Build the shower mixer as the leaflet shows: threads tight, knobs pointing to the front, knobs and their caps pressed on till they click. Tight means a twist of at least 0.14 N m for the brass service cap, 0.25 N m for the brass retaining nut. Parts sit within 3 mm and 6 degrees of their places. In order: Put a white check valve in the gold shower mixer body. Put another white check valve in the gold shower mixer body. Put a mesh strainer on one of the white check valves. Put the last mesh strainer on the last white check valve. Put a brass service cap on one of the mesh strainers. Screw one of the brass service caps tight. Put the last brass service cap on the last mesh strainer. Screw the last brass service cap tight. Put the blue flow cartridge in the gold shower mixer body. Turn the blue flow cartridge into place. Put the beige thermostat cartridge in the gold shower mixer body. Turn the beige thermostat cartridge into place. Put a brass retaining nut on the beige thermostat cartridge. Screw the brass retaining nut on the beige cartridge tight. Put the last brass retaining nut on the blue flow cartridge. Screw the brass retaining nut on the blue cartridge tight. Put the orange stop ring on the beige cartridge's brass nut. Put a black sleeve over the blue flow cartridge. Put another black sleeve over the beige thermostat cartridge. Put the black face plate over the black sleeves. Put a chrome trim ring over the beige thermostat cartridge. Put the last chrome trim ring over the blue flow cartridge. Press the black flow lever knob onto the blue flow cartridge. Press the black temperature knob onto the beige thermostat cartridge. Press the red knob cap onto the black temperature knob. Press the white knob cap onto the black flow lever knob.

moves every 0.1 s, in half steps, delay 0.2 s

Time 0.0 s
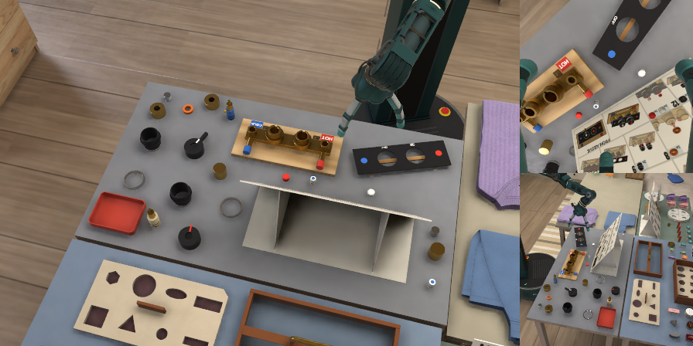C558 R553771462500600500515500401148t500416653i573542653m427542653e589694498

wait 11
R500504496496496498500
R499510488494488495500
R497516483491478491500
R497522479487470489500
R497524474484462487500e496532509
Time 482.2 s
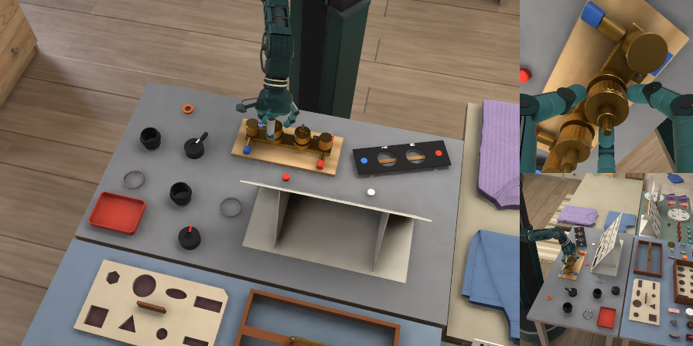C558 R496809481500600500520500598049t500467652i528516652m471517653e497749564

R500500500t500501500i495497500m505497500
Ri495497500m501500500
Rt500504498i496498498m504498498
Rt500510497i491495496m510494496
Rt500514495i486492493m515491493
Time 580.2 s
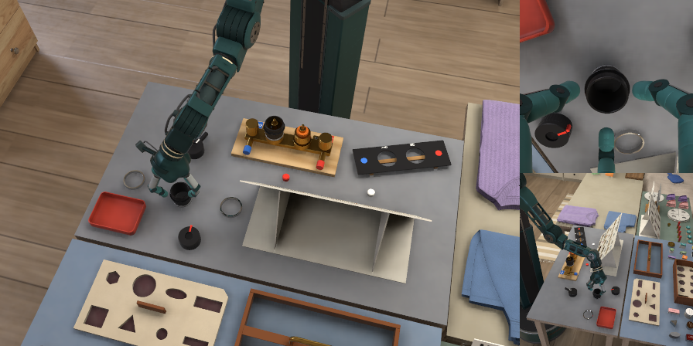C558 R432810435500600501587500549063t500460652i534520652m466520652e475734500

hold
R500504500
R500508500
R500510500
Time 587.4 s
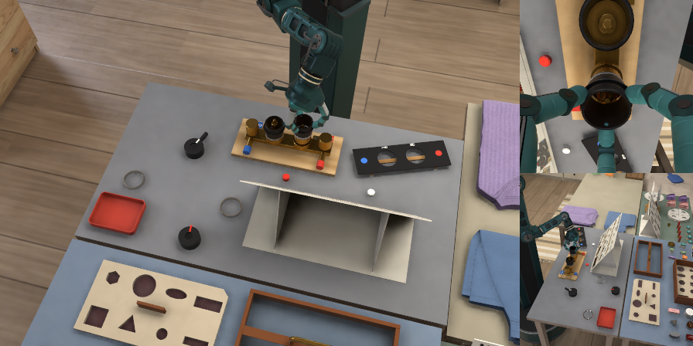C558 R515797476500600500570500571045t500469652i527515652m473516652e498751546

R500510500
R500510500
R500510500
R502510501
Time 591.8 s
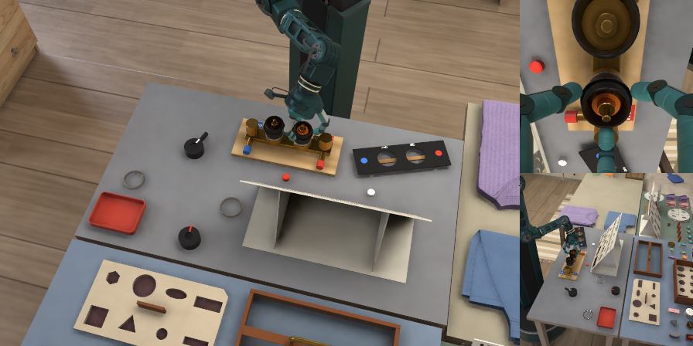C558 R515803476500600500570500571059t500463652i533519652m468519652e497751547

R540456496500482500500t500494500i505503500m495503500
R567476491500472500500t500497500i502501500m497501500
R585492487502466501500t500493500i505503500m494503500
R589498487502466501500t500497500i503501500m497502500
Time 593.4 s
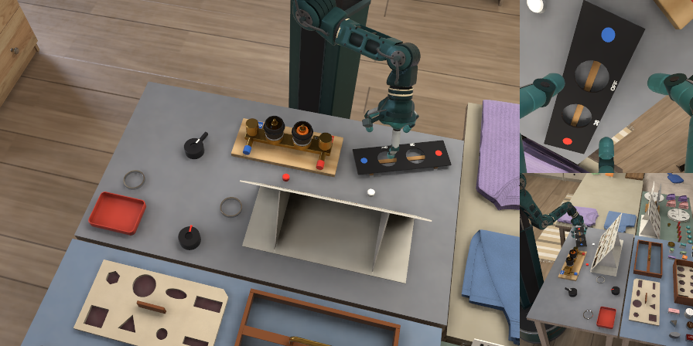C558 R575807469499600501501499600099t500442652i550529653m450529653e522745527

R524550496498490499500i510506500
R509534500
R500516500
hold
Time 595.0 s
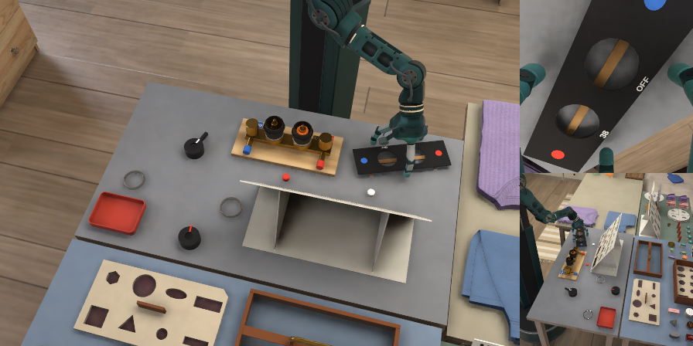C558 R583821469499600500490500599136t500424652i566538653m434538653e532740522

R500508500
hold
hold
hold
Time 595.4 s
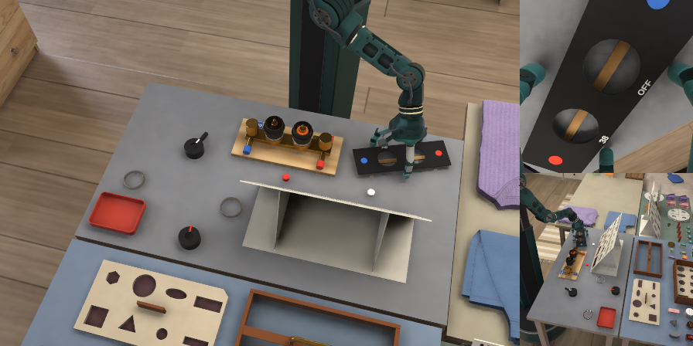C558 R583823469499600500490500599136t500424652i566538653m434538653e532739521

R499498502
Rt500504500i498499500m502499500
R502498501t500507500i496498500m503498500
Rt500506500
Ri496498500m503498500
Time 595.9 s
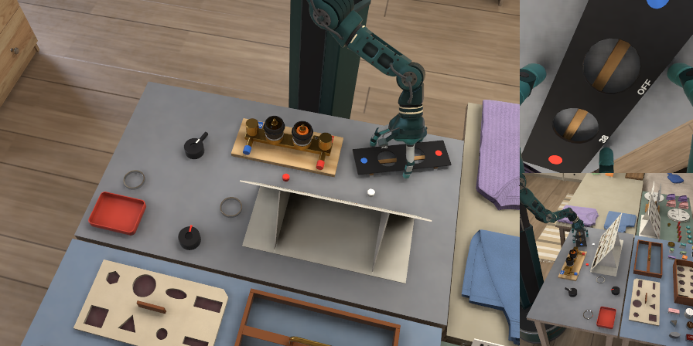C558 R583823469499600500490500599133t500426652i565538653m435537653e532739522

Ri496498499m503498499
Rt500501500m503498499
Rt500502500i496498500m504498500
Rt500503500i495497500m505497500
Rt500503500i495497500m505497500
Rt500503500i495497500m505497500
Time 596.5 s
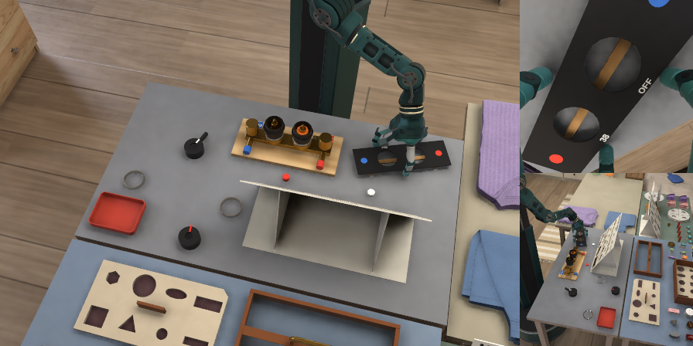C558 R584823469499600500490500599120t500431652i559534652m441534652e533739522

Rt500501500i495497500m501500500
Rt500498500i495497500
Rt500500501i499499500m501499500
Rt500506501i495497501m508496501
Rt500511501i489493501m513492501
Rt500514500i484491500m517490500
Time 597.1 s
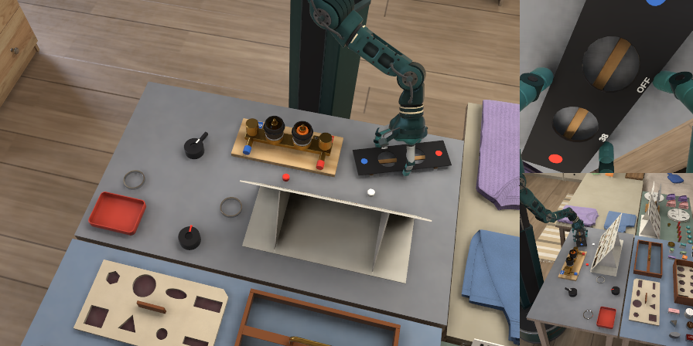C558 R584823469499600500490500599112t500432652i553531652m445532652e533739522

Rt500514500m514492499
Rt500517500i487492499m512493499
Rt500517500i489493499m509494499
Ri490493499m508494499
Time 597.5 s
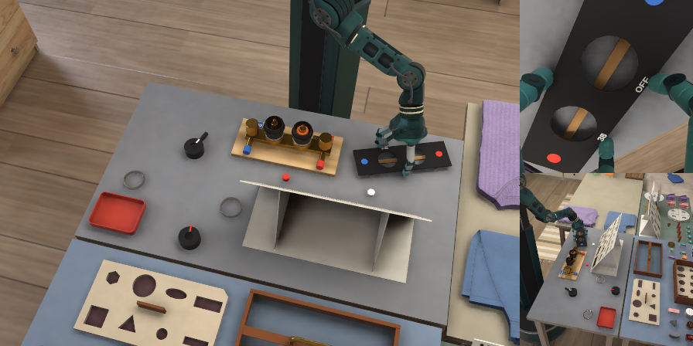C558 R584823469499600500490500599102t500432652i547527653m453527653e533739522

Ri488493499m512493499
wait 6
Ri490494499m510494499
hold
hold
R499496502
R499494502
R500488500
R498484499
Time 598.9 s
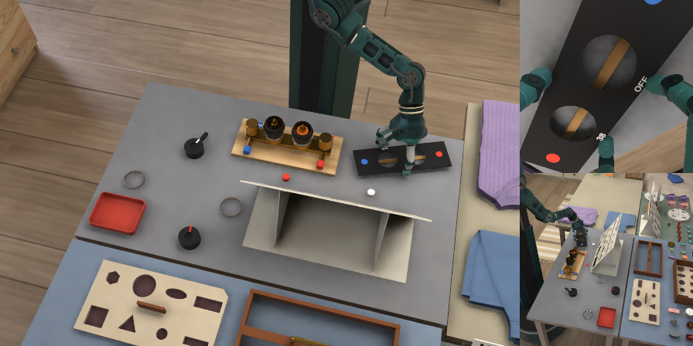C558 R584822469499600500490499599100t500431652i546527653m454527653e533739522

R498480499i490493499m509493499
R499480502i490493499m509493499
R500484500i491493499m509493499
R500490500i491493499m509493499
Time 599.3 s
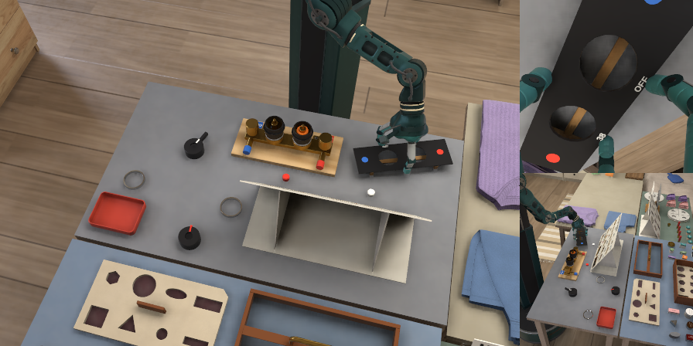C558 R583819469499600500490500599100t500431652i546527653m454527653e531740523

Ri491492499m509493499
Ri491492499m509493499
Ri491492499m509493499
Ri491492499m509492499
R500496500i491492499m509492499
R497490501i491492499m509492499
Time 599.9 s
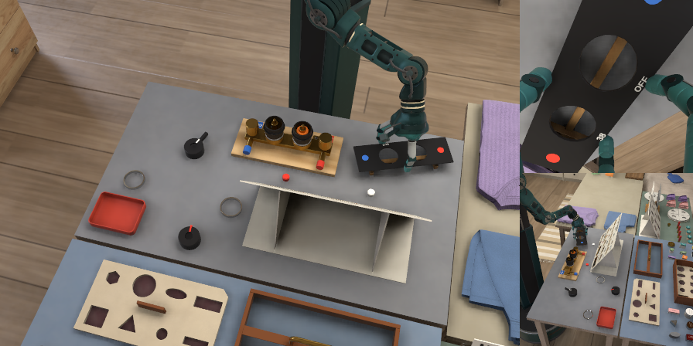C558 R583818469499600500490499599100t500431652i546527653m454527653e531741523

R496480500500502500500i491492499m509492499
R491462500500504500500i491492499m508492499
R487448500500506500500i491492499m508492499
R484438501500506500500i491491499m508492499
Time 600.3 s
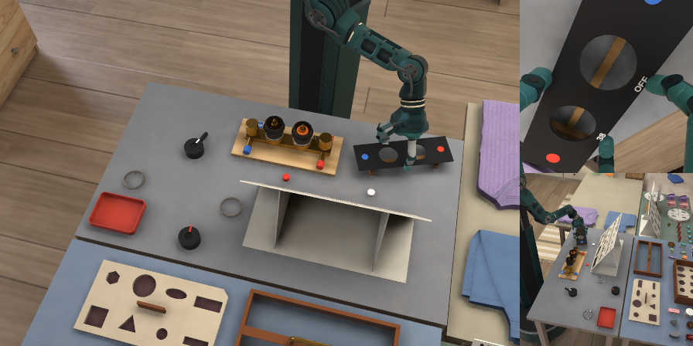C558 R583816469499600500490500600100t500431652i546527653m454527653e530741523

R479436501500508500500i491491499m508492499
R467446504500508500500i491491499m508492499
R453460505500510500500i492491499m508491499
R440472508500512500500i492491499m508491499
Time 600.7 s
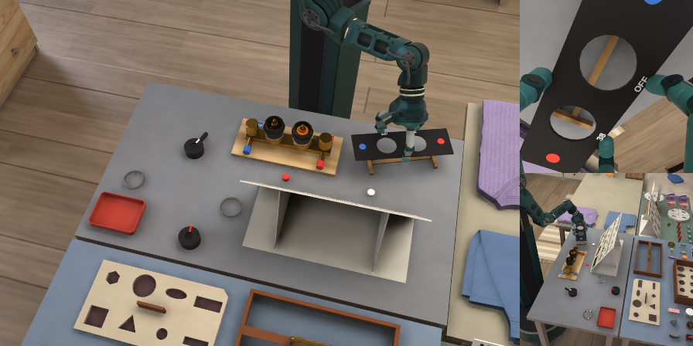C558 R580804469500600500495500600100t500431652i546526653m454527653e526743526

R435478510500512500500i492491499m508491499
R430482510502512501500i492491499m508491499
R430486510501512503500t500518501i492491499m508491499
R432490511499510502500i492491499m508491499
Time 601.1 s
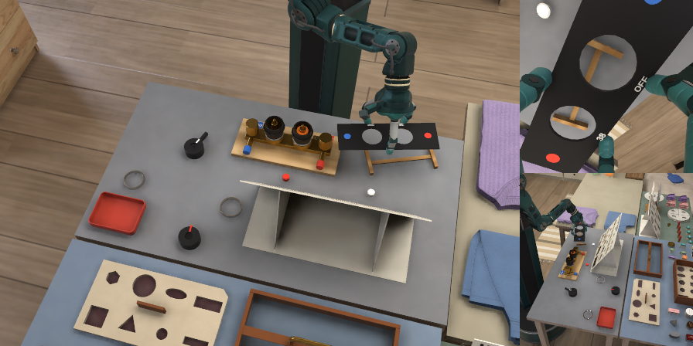C558 R569797470500600500503500600100t500431652i546526653m454527653e518747530

R433494513500508500500i492491499m508491499
R432498515500506500500i492491499m508491499
R431500517499506502500i492491499m507491499
R431500517499506502500i492491499m507491499
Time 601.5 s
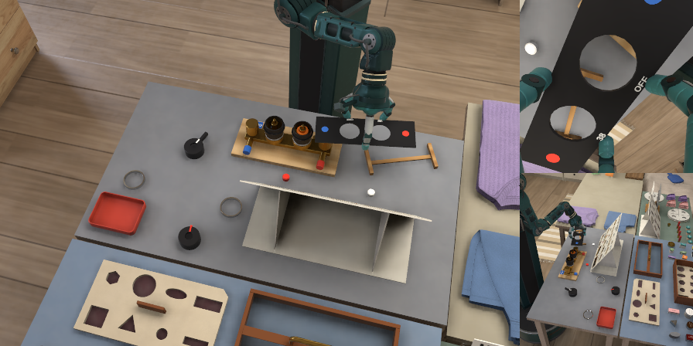C558 R554795472500600500510500599100t500431652i546526653m454527653e509749535

R431500517502506501500i492491499m507491499
R431500517502506501500i492491499m507491499
R431500517499506502500i492491499m507491499
R430500519499506502500i493491499m507491499
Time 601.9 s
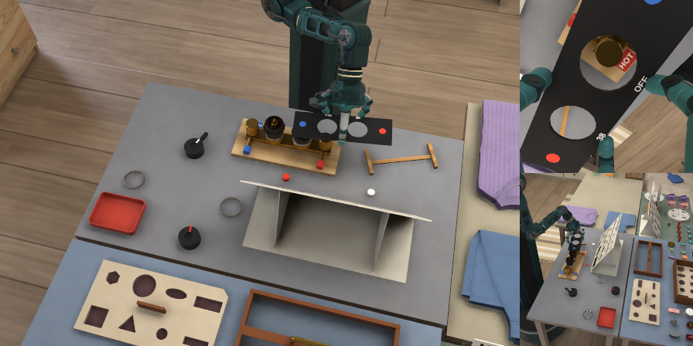C558 R540795476500600500514499599100t500431652i546526653m454527653e501751543

R430502519500506500500i493491499m507491499
R431502517500506500500i493491499m507491499
R432502515499508502500i493491499m507491499
R431500517499508502500i493491499m507491499
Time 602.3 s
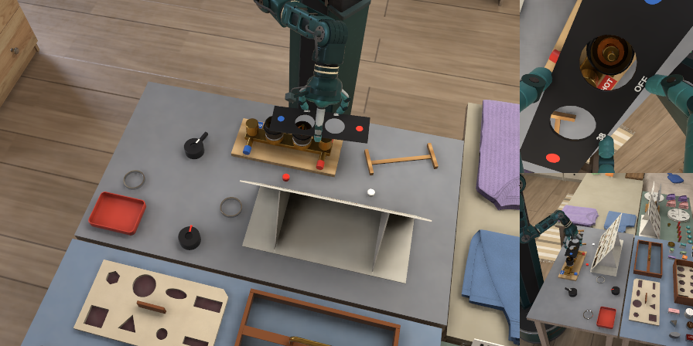C558 R525795479500600501519499598100t500431652i546526653m454527653e495751551

R436502517499506502500i493491499m507491499
R449514513500504500500i493490499m507491499
R468528506i493490499m506491499
R483532503i493490499m506491499
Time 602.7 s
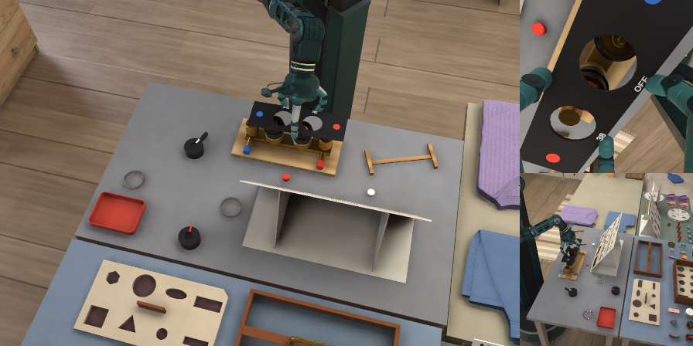C558 R511796483500600500523500597100t500431652i546526653m454526653e492750560

R496524500i493490499m506491499
R500512500i493490499m506491499
Ri494490499m506491499
R499500502i494490499m506491499
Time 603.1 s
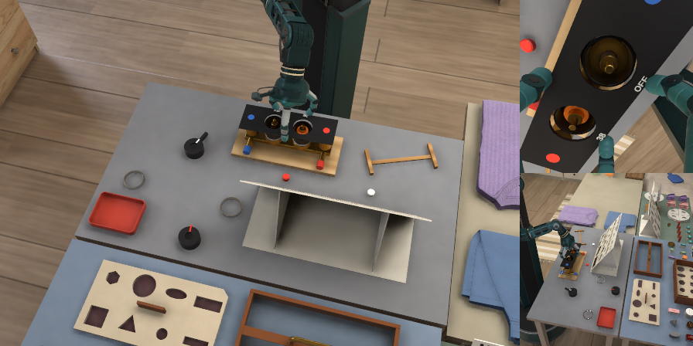C558 R507801484500600501524499597100t500431652i546526653m454527653e493749563

Ri494490499m506491499
Ri494490499m506491499
Ri494490499m506491499
R500500500499502502500i494490499m506491499
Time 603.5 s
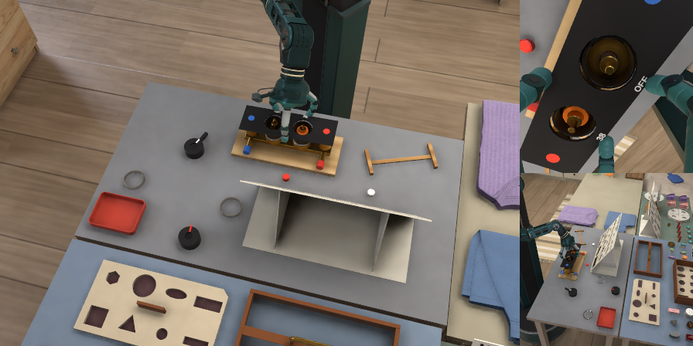C558 R507802484500600501524499597100t500431652i546526653m454527653e493749564

Ri494490499m506491499
R499502502500500500500i494490499m506491499
R499504502i494490499m506490499
R497504501i494490499m505490499
R500504500i494490499m505490499
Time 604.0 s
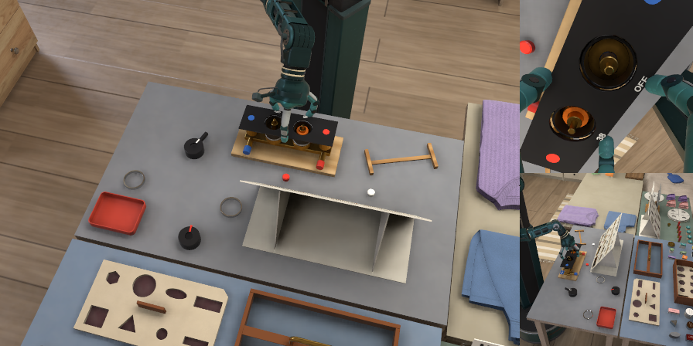C558 R507802484500600500525500597100t500431652i546526653m454527652e492749564

R500504500i494490499m505490499
R500504500i495490499m505490499
R498504499i495490499m505490499
R498504499i495490499m505490499
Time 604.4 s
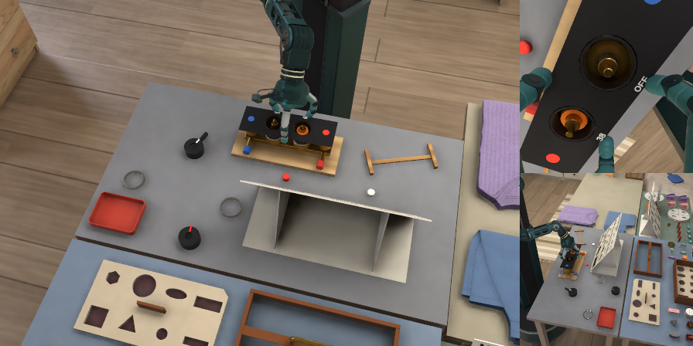C558 R507803484500600501525500597100t500431652i546526653m454527652e492749564

R500504500i495490499m505490500
R500504500i495490499m505490500
R500504500i495490499m505490499
R500504500i495490499m505490499
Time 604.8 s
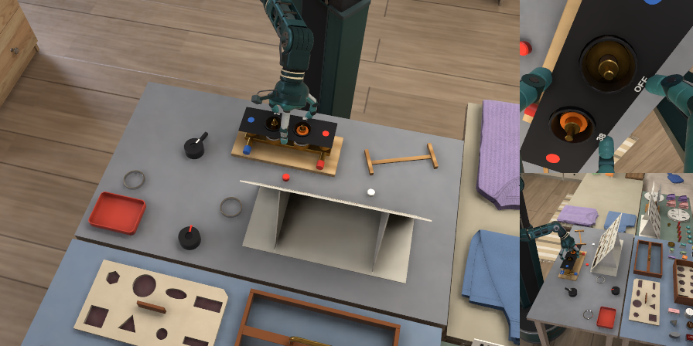C558 R506804484500600501525500597100t500431652i546526653m454527652e493749564

R500504500i495490499m505490499
R502506501i495490499m505490499
Ri495490499m505490499
R499502502i495490499m505490499
